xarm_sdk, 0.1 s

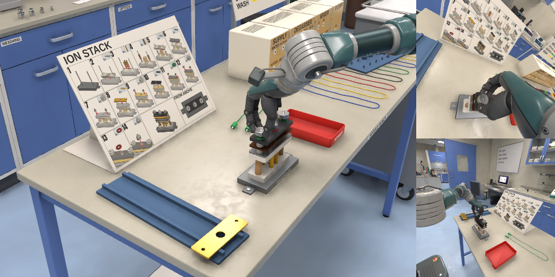R 455 -324 144, -1 1 -100, 84 -55 -1, 18, tips 15 30 124, 24 63 126, 6 63 125, -10 43 56, -22 42 51. Base. Camera 167 528 636, 38 -78 -50, -90 -44 0
arm.set_servo_cartesian([455.3, -323.8, 144.3, -179.5, -0.2, 56.9])
arm.set_gripper_position(158)
arm.move_thumb(15.5, 30.1, 124.3)
arm.move_index(24.4, 62.7, 125.6)
arm.move_middle(5.7, 63.0, 125.1)
arm.move_ring(-10.0, 43.1, 55.7)
arm.move_little(-22.0, 42.1, 50.7)
base.move(0.0, 0.0, 0.0)

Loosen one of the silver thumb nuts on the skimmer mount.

arm.set_servo_cartesian([455.5, -324.5, 144.6, -180.1, -0.5, 82.4])
arm.set_gripper_position(27)
arm.move_thumb(14.0, 45.4, 119.6)
arm.move_index(22.8, 55.2, 123.5)
arm.move_middle(5.8, 57.3, 123.3)
arm.move_ring(-10.1, 43.3, 55.7)
arm.move_little(-21.6, 42.1, 50.6)
base.move(0.1, -0.1, 0.0)
